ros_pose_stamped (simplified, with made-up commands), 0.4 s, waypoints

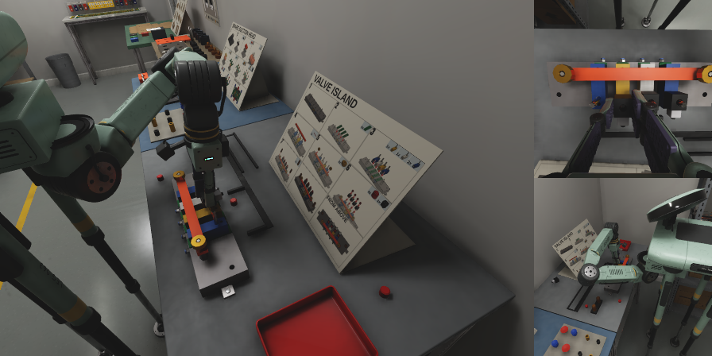R 459 -123 115, -14 1 -99, 0 100 1, 25. Base. Camera 426 -585 517, 27 72 -64, 91 -40 -6
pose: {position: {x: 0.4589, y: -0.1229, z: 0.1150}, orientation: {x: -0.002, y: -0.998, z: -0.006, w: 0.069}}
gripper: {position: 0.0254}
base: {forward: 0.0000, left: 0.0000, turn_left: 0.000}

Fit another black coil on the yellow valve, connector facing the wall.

pose: {position: {x: 0.4586, y: -0.1230, z: 0.0952}, orientation: {x: -0.002, y: -0.998, z: -0.005, w: 0.068}}
gripper: {position: 0.0217}
base: {forward: -0.0001, left: -0.0001, turn_left: 0.000}
